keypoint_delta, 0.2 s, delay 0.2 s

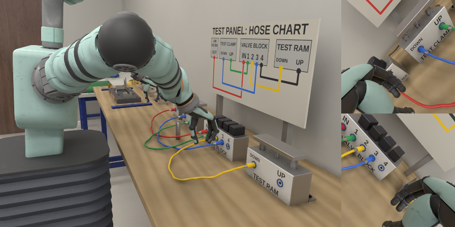R 93 298 764, 0 100 0, 94 0 33, 26, tips 12 20 104, 20 59 105, 5 58 105. L -87 298 1283, 0 100 0, -95 0 -33, 26, tips 13 -20 105, 20 -58 105, 5 -59 105. Base. Camera 411, 0 27 96, 100 0 0

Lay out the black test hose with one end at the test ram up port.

R501500498495501500503501503t500500500i500500500m500500500 L501500498499499501499499501t500500500i500500500m500500500 B506540500
